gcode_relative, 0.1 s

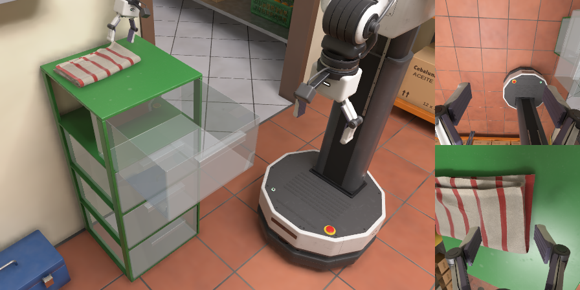R 594 -605 946, 36 1 -93, -93 -9 -36, 75. L 680 247 1112, 0 0 -100, 0 -100 0, 96. Camera 1257 534 1580, -54 -53 -65, -72 69 4

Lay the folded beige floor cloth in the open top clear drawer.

T1 G91 G1 X0.1 Y-0.4 Z0.5 A0.1 B-0.1 C-0.1 S74.7
